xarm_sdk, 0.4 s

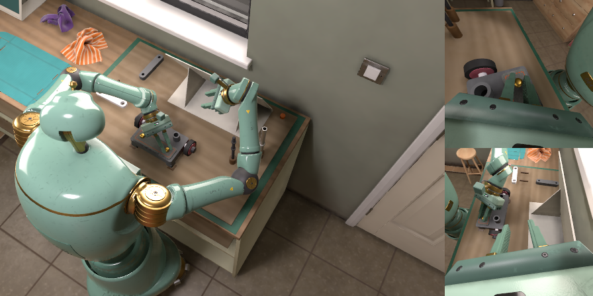R 530 -144 1069, -4 72 -70, 95 25 21, 38. L 363 -59 885, -38 -67 -64, -87 50 0, 17. Base. Camera -167 -631 2248, 41 25 -88, 52 -85 0
right.set_servo_cartesian([529.7, -144.0, 1069.4, 163.4, -43.4, 116.4])
right.set_gripper_position(294)
left.set_servo_cartesian([363.4, -58.5, 884.9, -179.7, -50.2, -120.2])
left.set_gripper_position(131)
base.move(0.0, 0.0, 0.0)

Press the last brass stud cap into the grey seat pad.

right.set_servo_cartesian([529.9, -144.5, 1069.6, 163.4, -43.4, 116.4])
left.set_servo_cartesian([362.6, -58.9, 887.4, -179.9, -49.9, -120.1])
left.set_gripper_position(0)
base.move(0.0, -0.1, 0.0)
